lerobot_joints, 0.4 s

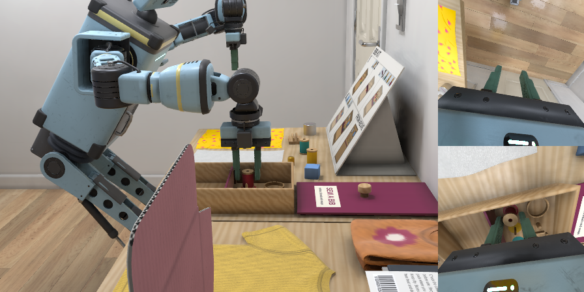R joints 118 76 -85 75 -91 90 -89, 495 -605 42, 0 0 -100, 100 -4 0, 35. L joints 136 40 -81 119 107 -100 82, 420 148 182, 0 0 -100, 0 100 0, 40. Torso joints 307. Base. Camera 561 -1753 467, -11 95 -29, 99 10 -5
{"right_j1.pos": 118.0, "right_j2.pos": 76.4, "right_j3.pos": -84.6, "right_j4.pos": 75.1, "right_j5.pos": -91.1, "right_j6.pos": 89.5, "right_j7.pos": -89.1, "right_grip.pos": 32, "left_j1.pos": 136.4, "left_j2.pos": 39.6, "left_j3.pos": -80.6, "left_j4.pos": 119.0, "left_j5.pos": 107.3, "left_j6.pos": -100.3, "left_j7.pos": 81.7, "left_grip.pos": 36, "t1.pos": 306.5, "forward.pos": 0.0, "left.pos": 0.0, "turn_left.pos": 0.0}

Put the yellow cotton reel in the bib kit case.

{"right_j1.pos": 123.0, "right_j2.pos": 73.5, "right_j3.pos": -81.1, "right_j4.pos": 73.9, "right_j5.pos": -92.6, "right_j6.pos": 98.2, "right_j7.pos": -87.6, "right_grip.pos": 45, "left_j1.pos": 136.4, "left_j2.pos": 39.6, "left_j3.pos": -80.6, "left_j4.pos": 118.9, "left_j5.pos": 107.3, "left_j6.pos": -100.3, "left_j7.pos": 81.6, "left_grip.pos": 36, "t1.pos": 306.6, "forward.pos": 0.0, "left.pos": -0.2, "turn_left.pos": 0.0}
